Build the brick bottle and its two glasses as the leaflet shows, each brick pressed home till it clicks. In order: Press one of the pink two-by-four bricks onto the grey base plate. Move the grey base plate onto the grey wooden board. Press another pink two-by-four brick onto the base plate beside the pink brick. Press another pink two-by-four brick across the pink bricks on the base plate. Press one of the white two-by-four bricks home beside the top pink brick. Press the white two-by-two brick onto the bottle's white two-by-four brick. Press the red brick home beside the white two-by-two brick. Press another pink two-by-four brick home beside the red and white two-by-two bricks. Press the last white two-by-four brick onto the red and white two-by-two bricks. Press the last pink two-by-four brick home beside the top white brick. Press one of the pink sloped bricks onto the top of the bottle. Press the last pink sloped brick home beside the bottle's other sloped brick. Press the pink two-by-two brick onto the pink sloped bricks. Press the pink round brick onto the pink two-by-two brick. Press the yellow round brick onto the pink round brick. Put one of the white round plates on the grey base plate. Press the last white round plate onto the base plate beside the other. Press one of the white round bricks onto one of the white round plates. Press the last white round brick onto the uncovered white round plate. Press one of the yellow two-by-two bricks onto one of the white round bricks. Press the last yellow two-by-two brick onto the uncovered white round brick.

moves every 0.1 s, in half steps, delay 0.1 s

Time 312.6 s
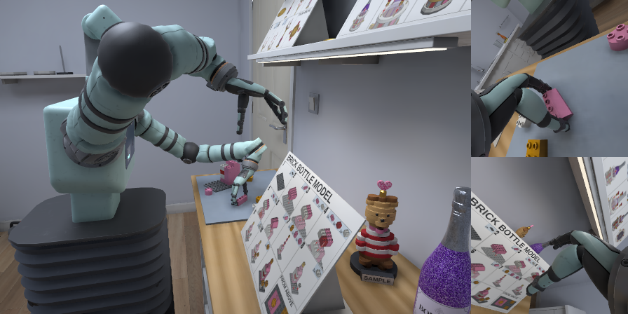C517 R511532414521595476597476492081t513490603i518589604m503589605e464499353 L500621513500600501557499582064t513500604i518424606m504423605e448586552

Lt500492500i500497500m500503500
Lt501478499i499507501m500509499
Lt502467496i499518501m500512499
Lt501472496i499516500m500513498
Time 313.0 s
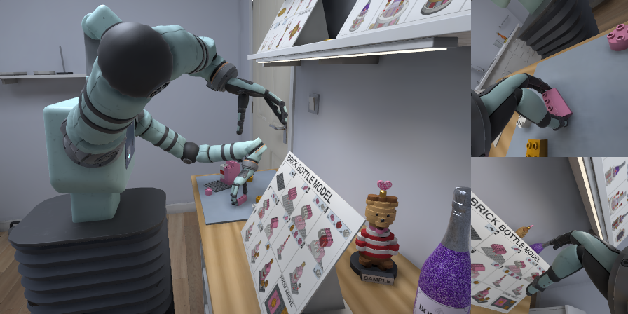C517 R511532414521595476597476492081t513490603i518589604m503589605e464499353 L500621513500600501557499582058t513494605i517424606m503424605e448586552

Lt500475497i500514500m500514499
Lt500477497i500513500m500513499
Lt500479498i500511500m501512499
Lt500480498i500510500m501511499
Lt500482498i500508500m501510499
Lt500483498m500510499
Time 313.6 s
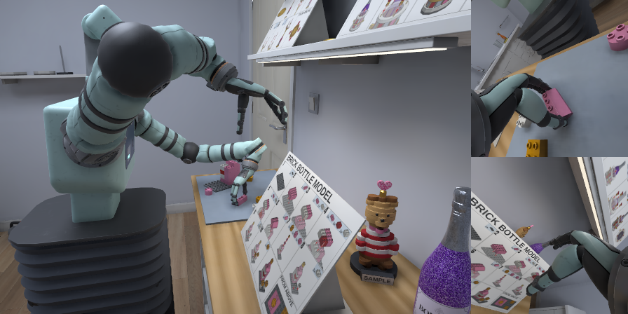C517 R511532414521595476597476492081t513490603i518589604m503589605e464499353 L500621513500600501557499582058t513495605i518424606m504424605e448586552

Lt499484499i500507500m500509499
Lt499485499i500506500
Lt499487499i500505500m500507499
Lt500488500i500504501
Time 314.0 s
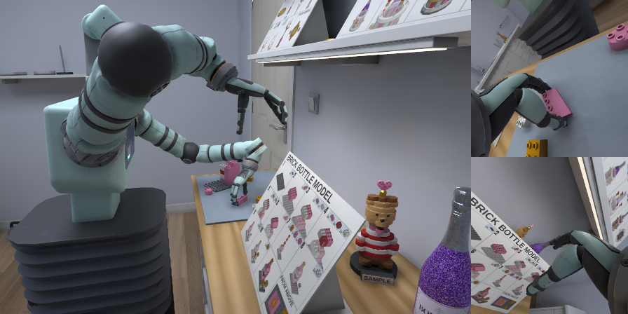C517 R511532414521595476597476492081t513490603i518589604m503589605e464499353 L500621513500600501557499582059t513495604i518424606m503424605e448586552

L498486501t500489500i500503501m500506500
L498460501t500490500m500508500
L500442500500496500500t500486499i500506500m500509499
L500434500500486500500t501479498i500511500m501512499
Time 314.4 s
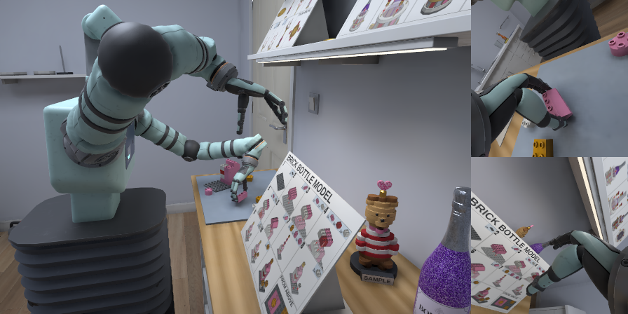C517 R511532414521595476597476492081t513490603i518589604m503589605e464499353 L500614513501600501556499583059t513495604i518423606m503424605e449582555

L498436501498478501500t501477498i500512500e501482521
L497440503498472501500t501479498i500510500
L496442508498468501500t501481498i499508500m500510499
L495442510500468500500t500482499i499507500
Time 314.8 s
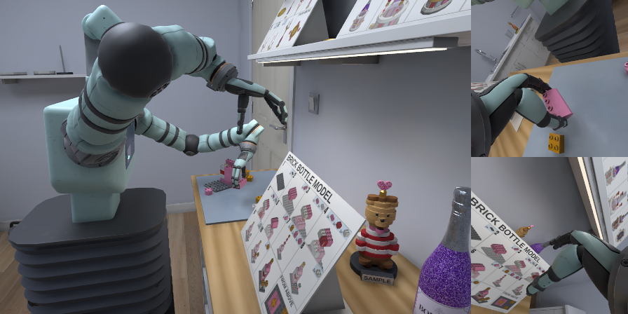C517 R511532414521595476597476492081t513490603i518589604m503589605e464499353 L500601513501600501538499593058t513495604i518424606m504424605e448578561

L493446515501468502500t500484499m500509499
L492452524499468503500t500486499i500505500m500507499
L489460534498468501500t500487499e477492530
L485468541500468500500t500488500i500504501
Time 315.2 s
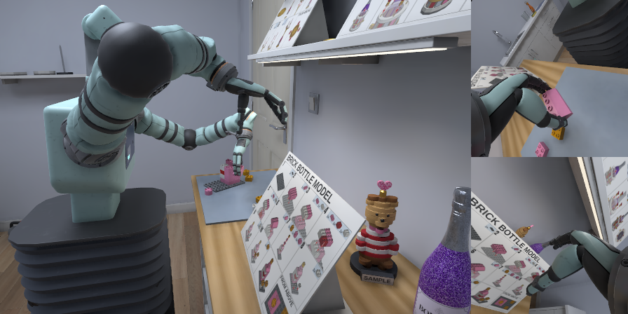C517 R511532414521595476597476492081t513490603i518589604m503589605e464499353 L498591518500600501514500599059t513495604i518423606m503424605e444575568

L485476546500470500500t500489500
L483482548498470501500t500490500i500504500
L482488551498468501500t500486499i500506500m500509499
L482490551501468502500t501479498i500510500m500511499e456504526
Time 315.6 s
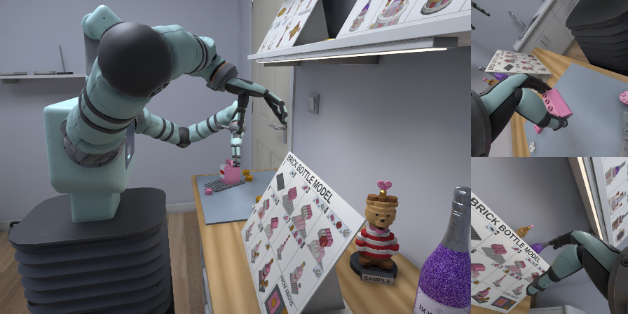C517 R510532414521595476597476492081t513490603i518589604m503589605e464499353 L495587529500600500490500599059t513496604i518424606m503424605e435574576

L482492551501468502500t500480498i500509500m500510499
L485496552500468500500t500483499i500508500
L483500553500470500500t500485500i500506501m501508500
L482500551500470500500t500487500i500505501m501507500
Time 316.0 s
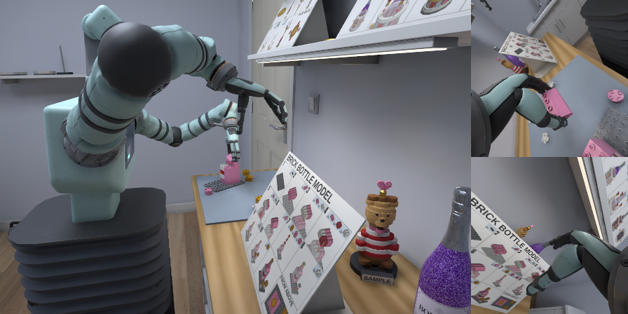C517 R510532414521595476597476492081t513490603i518589604m503589605e464499353 L492587541499600500466500594059t513495604i518424606m503424605e424575581

L484500550501468502500t500489500i500504501
L482502551501468502500t500485499i500507500m500510499e457506511
L481504554500472500500t501476497i500513500m500513498
L481508560500478500500t501473496i499515500m500514498
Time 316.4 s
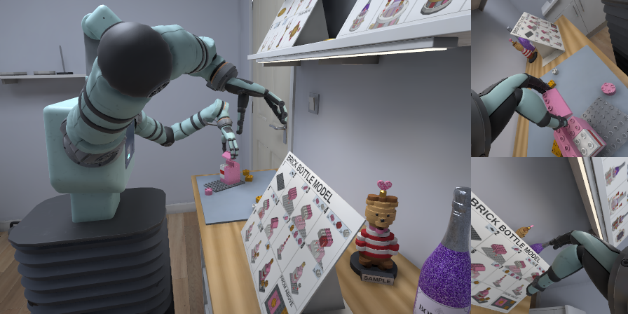C517 R510532414521595476597476493081t513490603i518589604m503589605e464499353 L488588552499600499445500583058t513495605i518424606m504424605e414575584

L484516555500486500500t501474496i499514500m500513498
L489524534t501476497i499512500m500512499
L495522515t500479498i500510500m500511499
L497510503t500482498i500508500m500509499
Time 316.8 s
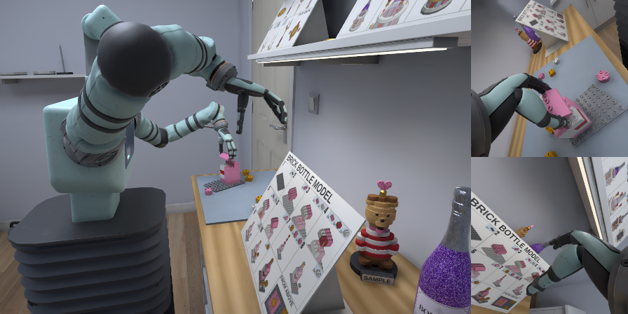C517 R510532414521595476597476492081t513490603i518589604m503589605e464499353 L486593561499600498440501580058t513495605i517424606m503424605e408577584

Lt500485499i500506500m500508499
Lt500487499i500505500
Lt500489500i500504501m501507500
Lt500490500
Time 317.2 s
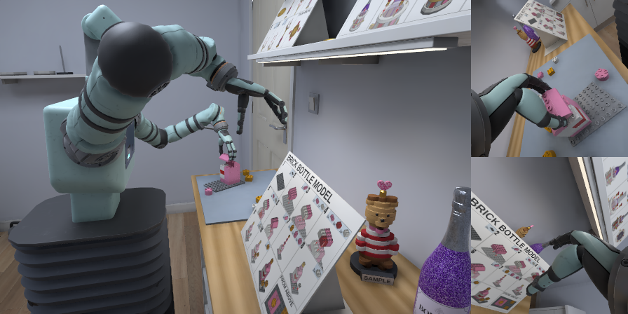C517 R510532414521595476597476492081t513490603i518589604m503589605e464499353 L486593561499600499440500580059t513495604i518423606m503424605e408577584

Li500504501
Lt500485499i500506500m500509499
L499498496t501477498i500512500m500512499
Lt501474497i500514500m500513499
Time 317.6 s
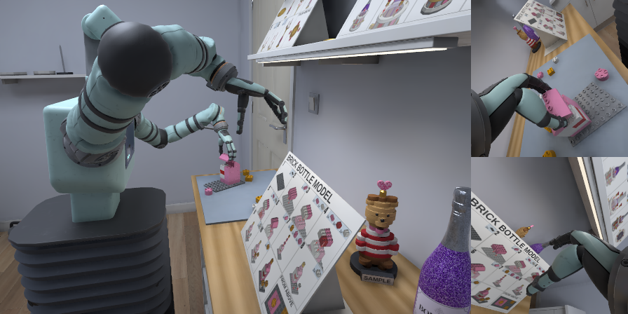C517 R510532414521595476597476492081t513490603i518589604m503589605e464499353 L486593561499600499440500580059t513495604i518424606m503424605e408577584

Lt501475497i500512500m500512498
L497496499t501477497i500511500
Lt500479498i499510500m500511499
Lt500480498i500509500m500510499
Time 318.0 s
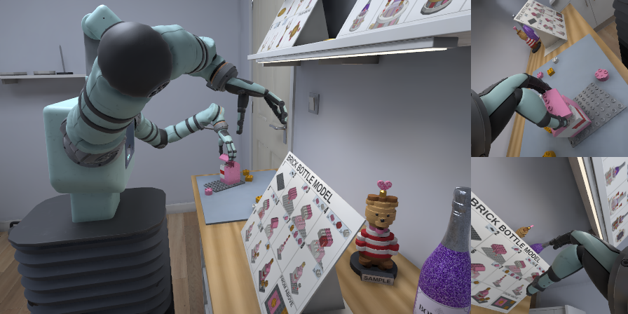C517 R510532414521595476597476492081t513490603i518589604m503589605e464499353 L486593560499600499440500580058t513495604i518424606m503424605e408577584

Lt500483499i500507500m500508499
Lt500484499i500506500m500509499
Lt500486499i500505500
Lt500487499m500508499
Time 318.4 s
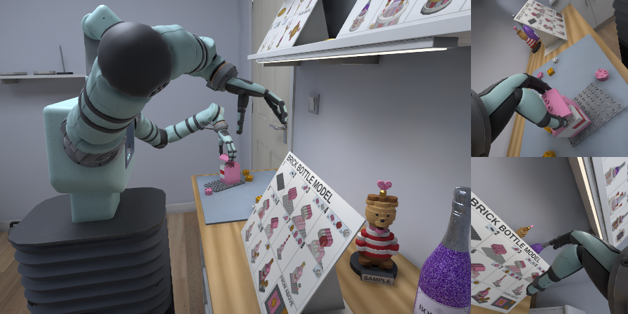C517 R510532414521595476597476492081t513490603i518589604m503589605e464499353 L486593560499600499440500580059t513495604i518424606m503424605e408577584

L499502498501500502500i500504500
L500508500t500489500m501507500
L498510501501498502500i500503501m501506500
L497512499t500490500
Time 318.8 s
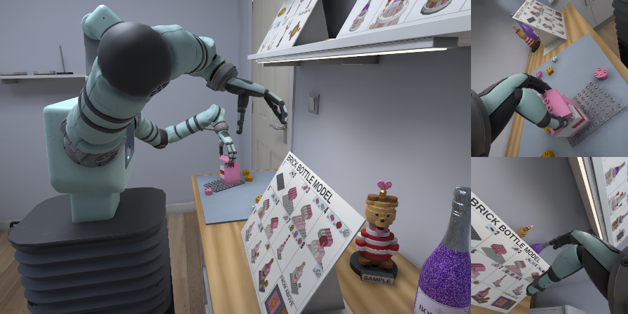C517 R511532414521595476597476492081t513490603i518589604m503589605e464499353 L486595561498600499439499580059t513495604i518423606m504424606e408578584

L497512499m500508499e503514490
L497508499t500484499i500508500m500510499
L500504500t501478498i500512500m500512498
L500504500
